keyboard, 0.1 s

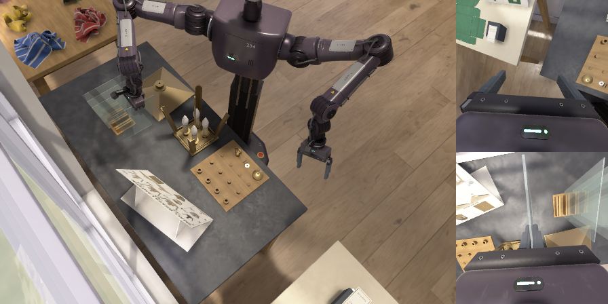R -336 1438 973, -14 99 -10, -60 0 80, 3. L 427 1328 647, 7 88 -46, -76 35 55, 110. Base. Camera 1725, 6 88 48, 100 -7 0

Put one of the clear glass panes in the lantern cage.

R> d21 r7 s13 x3
